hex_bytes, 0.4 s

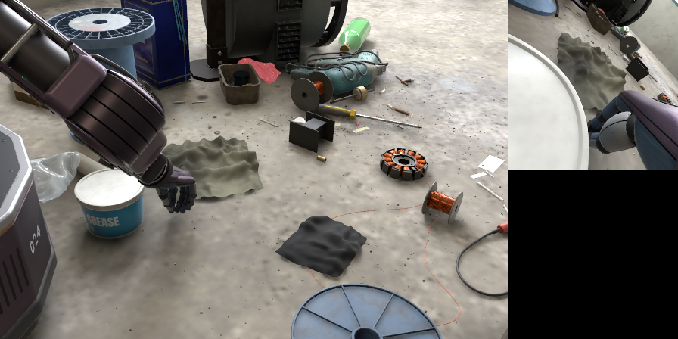R -150 612 813, 0 100 0, 52 0 85, 0, tips 12 36 105, 18 43 106, 3 42 106, -10 42 102, -23 44 92. Camera 636, 1 54 84, 100 -2 0

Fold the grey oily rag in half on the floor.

91E92269A7FE80796AE297F477A80A80887A8098008668098008577FF7FA8577FF
